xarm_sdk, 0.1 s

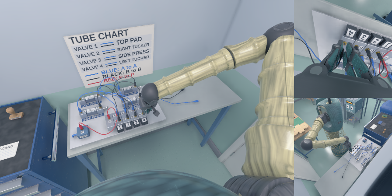R 613 -172 119, 37 1 -93, -3 100 0, 12. Base. Head -18 47. Camera 126 -25 762, 65 -21 -73, -31 -95 0
arm.set_servo_cartesian([612.6, -172.2, 119.3, -179.8, 21.8, -177.9])
arm.set_gripper_position(91)
base.move(0.0, 0.0, 0.0)
head.move(-18.0, 47.0)

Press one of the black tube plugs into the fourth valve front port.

arm.set_servo_cartesian([612.2, -169.4, 109.6, -179.8, 21.8, -177.9])
arm.set_gripper_position(0)
